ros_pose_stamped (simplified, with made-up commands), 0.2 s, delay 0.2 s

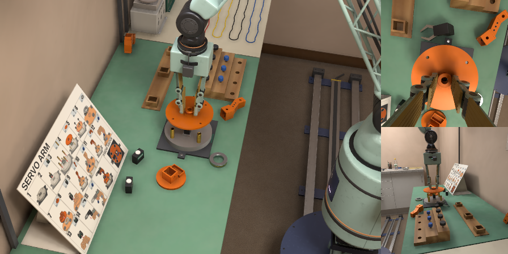R 649 -30 138, 0 1 -100, -100 0 0, 33. Base. Camera 420 1253 1339, 12 -70 -71, -98 -21 4
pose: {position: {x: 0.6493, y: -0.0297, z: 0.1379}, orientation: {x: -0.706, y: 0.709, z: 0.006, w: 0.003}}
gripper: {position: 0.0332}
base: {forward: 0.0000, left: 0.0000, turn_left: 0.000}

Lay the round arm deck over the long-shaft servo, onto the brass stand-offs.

pose: {position: {x: 0.6493, y: -0.0288, z: 0.1363}, orientation: {x: -0.706, y: 0.708, z: 0.002, w: 0.000}}
gripper: {position: 0.0200}
